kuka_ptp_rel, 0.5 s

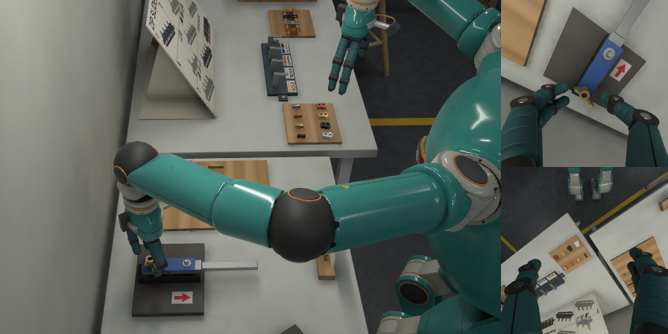R joints 126 50 -50 113 116 -111 10, 368 -53 242, 0 0 -100, 0 100 0, 126, tips 0 -75 146, 12 74 147, -12 74 147. L joints 137 91 -120 84 -68 76 162, 537 461 75, 0 0 -100, -85 52 0, 45, tips 0 32 145, 12 -31 146, -12 -30 147. Torso joints 363. Camera 79 996 971, 32 -65 -69, -88 -47 3

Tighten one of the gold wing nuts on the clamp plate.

L: PTP_REL {A1 -0.17, A2 -0.01, A3 0.09, A4 -0.04, A5 -0.03, A6 -0.02, A7 2.43}
L: GRIP(35.6)
L: SET_thumb({thumb_x 0.0, thumb_y -5.1, thumb_z 0.0})
L: SET_index({index_x 0.0, index_y 5.1, index_z 0.1})
L: SET_middle({middle_x 0.0, middle_y 4.9, middle_z -0.1})
